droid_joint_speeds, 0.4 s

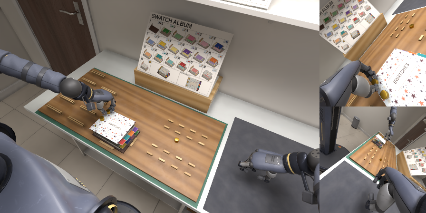R joints 70 74 -81 77 125 -79 -94, 465 -433 115, 0 0 -100, 0 100 0, 17, tips 17 24 107, 17 69 107, 6 43 74, -10 40 66, -21 39 60. L joints 97 63 -124 128 37 -47 69, 451 210 92, -1 1 -100, -94 34 1, 11, tips 16 -34 125, 24 -60 125, 6 -61 125, -9 -40 59, -21 -39 54. Torso joints 707. Base. Camera 92 -241 748, 58 29 -76, 48 -87 3

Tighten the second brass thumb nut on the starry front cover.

[0.00, 0.00, 0.00, 0.00, 0.00, 0.00, 0.00, 0.82, 0.000, 0.000, 0.000, 0.000, 0.000, 0.000, 0.000, 0.000, 0.000, 0.000, 0.000, 0.000, 0.000, 0.000, 0.000, 0.55, -0.11, -0.64, -0.29, 1.11, 0.93, -1.74, 1.00, 0.000, 0.000, 0.000, 0.000, 0.000, 0.000, 0.000, 0.000, 0.000, 0.000, -0.002, -0.003, -0.001, -0.004, -0.005, 0.001, 0.000, 0.000, 0.000]
